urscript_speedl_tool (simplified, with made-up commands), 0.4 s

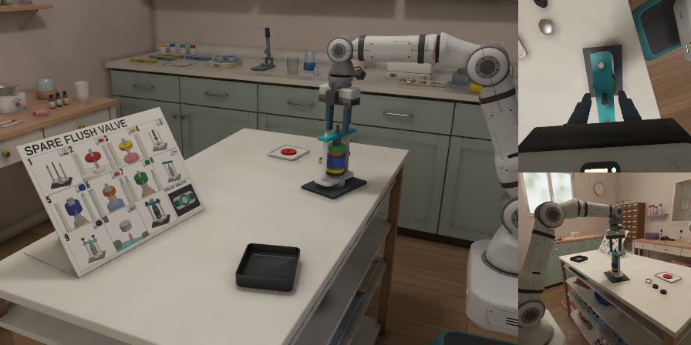R 228 412 1452, 0 100 0, 71 0 -70, 46. Base. Camera 597, 0 35 93, 100 0 0

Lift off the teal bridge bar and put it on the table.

speedl(in_tool([0.001, 0.001, 0.021, 0.00, 0.00, 0.00]), a=5)
rq_move(149)
set_base([0.000, 0.000, 0.000])
